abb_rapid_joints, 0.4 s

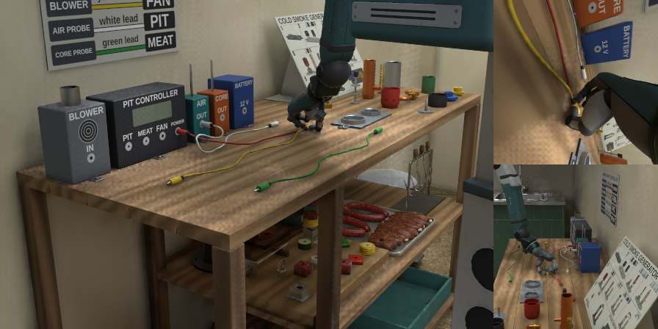R joints 16 79 88 -37 -45, 643 -185 801, 21 -51 -84, 95 31 4, 2, tips 18 35 105, 18 60 106, 7 43 73. Torso joints 803. Base. Camera -511 832 1192, 78 -55 -30, -58 -81 -2
MoveAbsJ [16.4,78.9,88.4,-37.3,-45.3], vmax, fine, tool0;
g_MoveTo 2.0;
Set_thumb [17.7,34.6,105.3];
Set_index [18.3,59.7,106.5];
Set_middle [6.7,43.5,73.1];
Set_torso [803.3];
Set_base [0.0,0.0,0.0];

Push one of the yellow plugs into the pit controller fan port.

MoveAbsJ [16.4,79.0,88.3,-37.1,-45.5], vmax, fine, tool0;
g_MoveTo 0.0;
Set_thumb [19.7,49.0,97.8];
Set_index [21.3,45.0,98.9];
Set_middle [6.7,43.8,71.5];
